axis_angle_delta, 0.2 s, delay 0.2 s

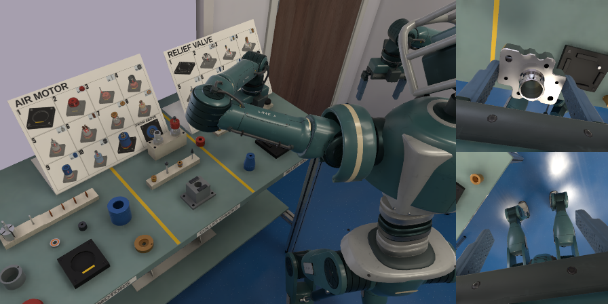R 351 -27 242, 0 0 -100, 0 -100 0, 110. L 352 378 153, 0 0 -100, 58 -81 0, 82. Base. Camera -562 582 920, 71 -12 -70, -11 -99 5

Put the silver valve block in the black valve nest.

right position: 0.0 0.0 0.0
left position: 0.0 0.0 0.1; gripper: 7.2
base: 2.6 -5.2 0.0
